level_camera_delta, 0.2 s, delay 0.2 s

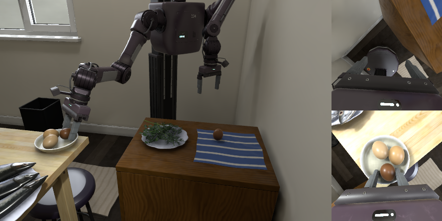R -352 416 726, -34 90 -26, -71 -6 70, 48. L 219 377 1118, 0 100 0, -83 0 -56, 110. Camera 1192, 0 41 91, 100 0 0

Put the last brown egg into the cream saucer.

R504474502 L500500500500500500500
